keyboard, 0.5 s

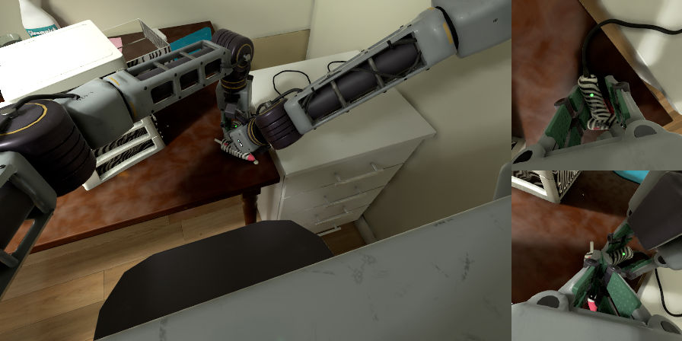R -59 526 450, -46 75 48, 72 0 69, 0. L -55 552 513, -1 100 -9, 99 0 -16, 39. Camera 580, 0 83 56, 100 0 0

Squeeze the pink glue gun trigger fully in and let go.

L> z31
